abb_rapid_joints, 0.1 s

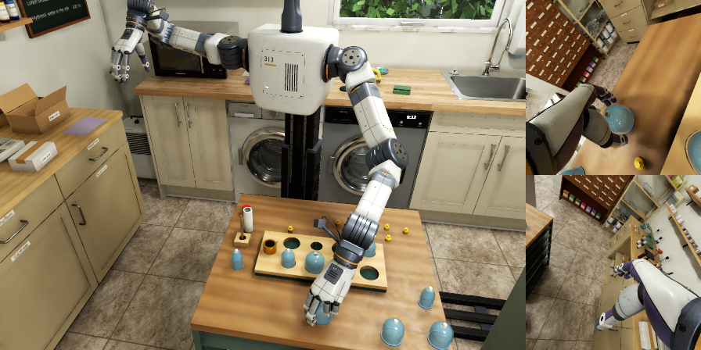R joints 73 101 -37 124 -83 85 -153, 379 -420 433, 0 0 -100, 100 0 0, 96, tips 15 -12 123, 21 106 124, 4 106 125, -13 107 122, -28 104 102. L joints 46 33 -34 55 57 -53 -20, 704 345 34, 0 0 -100, -94 33 0, 69, tips 15 -5 125, 24 -88 126, 6 -89 126, -10 -40 66, -21 -39 59. Torso joints 840. Base. Camera 1286 469 818, -75 -36 -55, -42 91 -2
T_ROB_R: MoveAbsJ [73.0,100.9,-36.7,123.6,-82.7,85.0,-153.2], vmax, fine, tool0;
T_ROB_R: g_MoveTo 96.0;
T_ROB_R: Set_thumb [15.0,-12.0,123.1];
T_ROB_R: Set_index [21.1,105.7,124.2];
T_ROB_R: Set_middle [4.0,106.2,125.3];
T_ROB_R: Set_ring [-12.5,106.7,121.6];
T_ROB_R: Set_little [-28.1,104.4,102.2];
T_ROB_L: MoveAbsJ [45.8,33.2,-34.0,54.9,57.4,-53.0,-19.6], vmax, fine, tool0;
T_ROB_L: g_MoveTo 68.9;
T_ROB_L: Set_thumb [14.8,-4.7,124.6];
T_ROB_L: Set_index [24.2,-88.3,125.9];
T_ROB_L: Set_middle [6.1,-89.1,125.7];
T_ROB_L: Set_ring [-10.1,-40.0,66.0];
T_ROB_L: Set_little [-21.3,-39.2,59.2];
Set_torso [840.4];
Set_base [0.0,0.0,0.0];

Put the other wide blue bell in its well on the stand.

T_ROB_R: Set_thumb [14.9,-11.9,123.1];
T_ROB_L: MoveAbsJ [45.7,33.1,-34.0,54.9,57.4,-52.9,-19.6], vmax, fine, tool0;
T_ROB_L: g_MoveTo 66.5;
T_ROB_L: Set_thumb [14.8,-7.3,124.7];
T_ROB_L: Set_index [23.7,-86.2,125.9];
T_ROB_L: Set_middle [6.1,-86.0,125.7];
T_ROB_L: Set_ring [-10.2,-40.5,65.4];
T_ROB_L: Set_little [-21.0,-39.1,59.2];
Set_base [-0.1,0.1,0.0];
